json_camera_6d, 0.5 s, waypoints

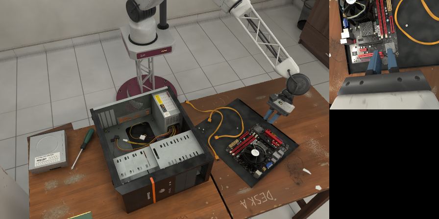R 467 42 1210, -50 80 33, -62 -60 50, 18. Camera 1034, 0 -64 -76
{"arm": {"position": [0.467, 0.042, 1.210], "rotation": [-0.600, -0.042, -0.799, -0.625, -0.599, 0.500], "gripper": 0.018}}

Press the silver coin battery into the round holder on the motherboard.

{"arm": {"position": [0.445, 0.099, 1.205], "rotation": [-0.599, -0.044, -0.799, -0.627, -0.596, 0.502], "gripper": 0.000}}
